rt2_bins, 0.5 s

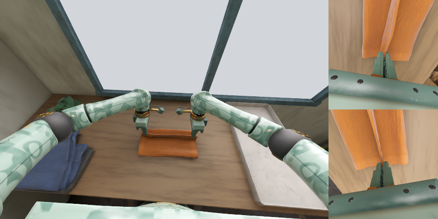R 444 -130 842, -21 0 -98, 98 -1 -21, 3. L 445 119 844, -21 -1 -98, -98 1 21, 4. Base. Head 3 50. Camera 132 4 1403, 64 3 -77, 5 -100 0

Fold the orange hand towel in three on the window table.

0 130 128 131 128 130 128 254 129 128 131 128 129 128 252 128 128 128 128 128
